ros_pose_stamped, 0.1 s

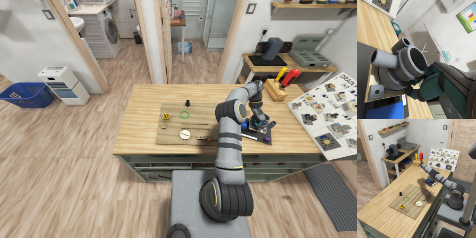R 417 -272 84, -11 8 -99, -91 -40 7, 5, tips 13 26 105, 13 52 105, 6 37 61. Base. Head 0 53. Camera 14 158 676, 60 0 -80, 0 -100 0
pose: {position: {x: 0.4174, y: -0.2722, z: 0.0835}, orientation: {x: -0.833, y: 0.549, z: 0.070, w: 0.003}}
gripper: {position: 0.0054}
thumb: {thumb_x: 0.0134, thumb_y: 0.0263, thumb_z: 0.1047}
index: {index_x: 0.0131, index_y: 0.0518, index_z: 0.1052}
middle: {middle_x: 0.0056, middle_y: 0.0368, middle_z: 0.0609}
base: {forward: 0.0000, left: 0.0000, turn_left: 0.000}
head: {pan: -0.001, tilt: 0.924}

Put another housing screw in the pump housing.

pose: {position: {x: 0.4166, y: -0.2709, z: 0.0966}, orientation: {x: -0.833, y: 0.549, z: 0.062, w: -0.005}}
gripper: {position: 0.0058}
thumb: {thumb_x: 0.0124, thumb_y: 0.0260, thumb_z: 0.1047}
index: {index_x: 0.0126, index_y: 0.0522, index_z: 0.1052}
middle: {middle_x: 0.0055, middle_y: 0.0369, middle_z: 0.0616}
base: {forward: 0.0001, left: 0.0000, turn_left: 0.000}
head: {pan: 0.001, tilt: 0.924}
